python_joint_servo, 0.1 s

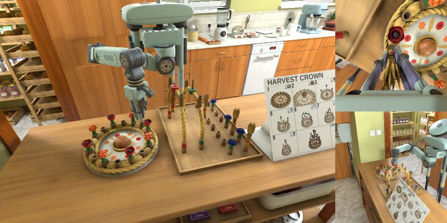R joints 89 104 -75 118 -70 97 -7, 587 -185 93, -1 0 -100, 64 -77 -1, 16. Torso joints 614. Base. Camera 1245 -202 522, -82 17 -54, 23 97 -4
arm.servo_j([1.547, 1.814, -1.310, 2.053, -1.227, 1.686, -0.131])
arm.gripper.move(0.016)
torso.move(0.614)
base.move(0.000, 0.000, 0.000)

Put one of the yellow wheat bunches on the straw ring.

arm.servo_j([1.549, 1.802, -1.328, 2.066, -1.247, 1.671, -0.127])
arm.gripper.move(0.009)
